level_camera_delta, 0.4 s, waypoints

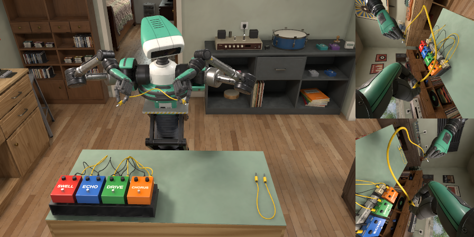R -263 593 1119, -15 74 -65, 97 0 -22, 1, tips 16 35 124, 16 58 125, 6 44 64, -10 42 57, -22 41 52. L 8 595 1104, 8 74 -66, 99 0 13, 2, tips 15 -34 124, 16 -57 126, 7 -45 63, -10 -43 55, -22 -42 51. Base. Camera 992, -2 53 85, 100 3 0

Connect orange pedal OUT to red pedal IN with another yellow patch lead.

R496508494500500500501t501508498i501493498m500500500r500501499l500500500 L494510498500500499498t502486495i503516495m500500501r500500500l500500500 B500500500
